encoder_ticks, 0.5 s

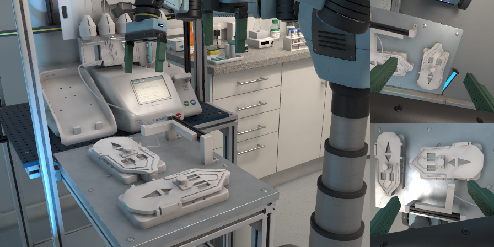R joints 86 52 -73 96 -91 83 27, 525 -250 257, 26 24 -94, 30 -94 -16, 110. L joints 98 4 -71 81 95 -110 79, 421 -35 338, 0 0 -100, 0 100 0, 110. Torso joints 388. Camera 980 737 511, -47 -81 -36, -86 51 -3
3027,2642,1218,3137,1014,2996,2355,110,3163,2091,1238,2966,3130,793,2950,110,388

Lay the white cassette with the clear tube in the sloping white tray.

3164,2533,1058,3073,931,2983,2538,110,3166,2092,1232,2967,3134,798,2949,110,389
